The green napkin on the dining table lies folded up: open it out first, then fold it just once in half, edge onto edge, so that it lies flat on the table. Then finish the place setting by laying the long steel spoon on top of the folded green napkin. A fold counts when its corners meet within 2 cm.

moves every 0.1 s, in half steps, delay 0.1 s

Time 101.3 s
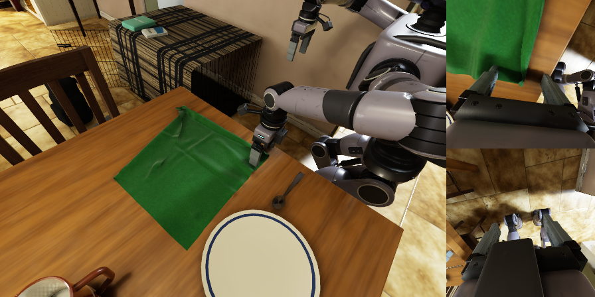C548 R586601474499600501569500572094e646555515 L543629364501600501563499578090e581545309

L501464502
L500478500
hold
hold
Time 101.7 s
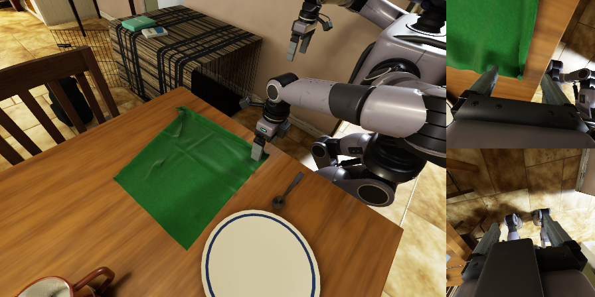C548 R586601474499600501569500572094e646555515 L544624364501600501563498578090e583544308

hold
L488486489
L473474477501498502460
L447470467502494508460
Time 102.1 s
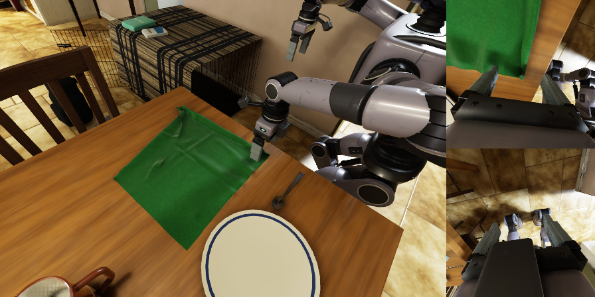C548 R586601474499600501569500572094e646555514 L542622363501600501563498578090e584544308

L426478465506490515460
L410486467510486520500
L400492470511484524460
L396496469511484526474
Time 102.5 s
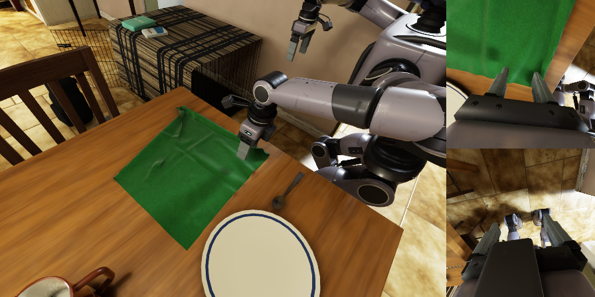C548 R586601474499600501569500572094e646555515 L526618356490599506556500583050e586544307

L394498470514484527500e486526496
L394496470514484527500
L394496470512484528500
L396496469512482528500
